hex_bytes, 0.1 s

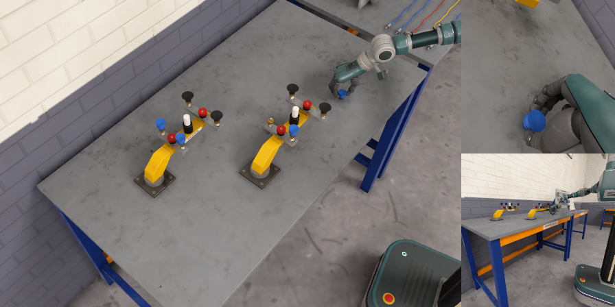R 387 1268 1167, 0 100 0, -100 0 -4, 24, tips 15 25 125, 24 64 126, 6 64 126, -10 40 66, -21 39 59. Base. Camera 2155, -1 82 58, 100 2 0

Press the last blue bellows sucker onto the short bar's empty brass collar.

7FF8007A9800800800EDB80081E7FC8008008008007E9807800800800800800800800800800
